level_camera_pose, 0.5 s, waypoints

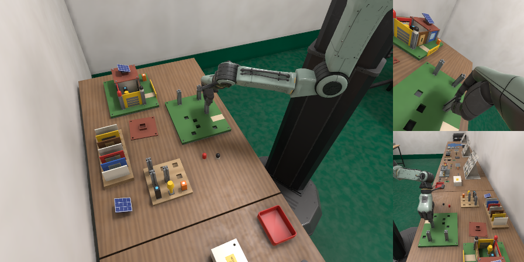R 56 781 870, -2 100 2, -28 -2 96, 4, tips 19 39 148, 21 71 150, 8 54 75, -13 52 67. Base. Camera 1675, 1 75 66, 100 -1 0
R514695468498600502472498596004t500500500i500500500m500500500r500500500 B500500500

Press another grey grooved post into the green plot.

R514695468498600502472497596005t500499500i500501500m500499501r500499500
